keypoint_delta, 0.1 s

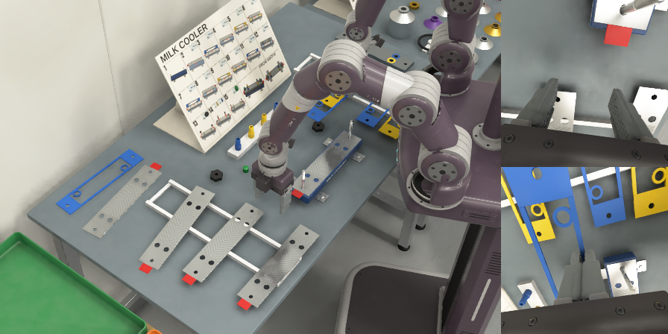R 276 1328 1522, 0 100 2, 75 1 -66, 5. L 56 1393 1180, 1 100 0, 77 -1 -64, 67. Base. Camera 1445, 0 73 68, 100 0 0

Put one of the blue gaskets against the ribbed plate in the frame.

R478497447503500491497499499 L455503465500500500497500497 B500500500
